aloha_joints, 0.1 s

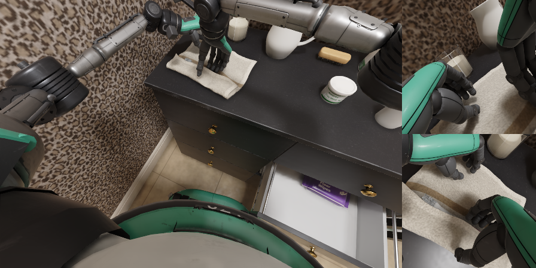R joints 96 2 -93 69 70 -79 94, 548 118 884, -26 25 -93, 88 -33 -33, 53, tips 15 13 124, 21 81 125, 4 81 125, -13 82 122, -28 84 109. L joints 68 37 -58 63 113 -44 -50, 678 133 875, 17 -42 -89, -62 66 -43, 16, tips 15 -29 126, 21 -60 126, 4 -60 126, -12 -61 122, -28 -63 109. Torso joints 221. Base. Head 14 55. Camera 132 17 1249, 42 14 -89, 24 -97 -4
[1.181, 0.642, -1.011, 1.095, 1.968, -0.759, -0.865, 0.16, 0.015, -0.029, 0.126, 0.021, -0.060, 0.126, 0.004, -0.060, 0.126, -0.012, -0.061, 0.122, -0.028, -0.063, 0.109, 1.670, 0.031, -1.615, 1.203, 1.229, -1.381, 1.637, 0.55, 0.015, 0.013, 0.124, 0.021, 0.081, 0.125, 0.004, 0.081, 0.125, -0.013, 0.082, 0.122, -0.028, 0.084, 0.109, 0.221, 0.000, 0.000, 0.000, 0.243, 0.961]

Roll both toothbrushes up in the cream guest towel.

[1.201, 0.701, -1.038, 1.156, 1.990, -0.759, -0.834, 0.28, 0.014, -0.019, 0.126, 0.021, -0.062, 0.126, 0.004, -0.062, 0.126, -0.012, -0.062, 0.122, -0.028, -0.064, 0.109, 1.686, 0.042, -1.622, 1.226, 1.204, -1.376, 1.645, 0.59, 0.015, 0.011, 0.124, 0.021, 0.083, 0.125, 0.004, 0.083, 0.125, -0.013, 0.083, 0.122, -0.028, 0.085, 0.109, 0.220, 0.000, 0.000, 0.000, 0.242, 0.959]
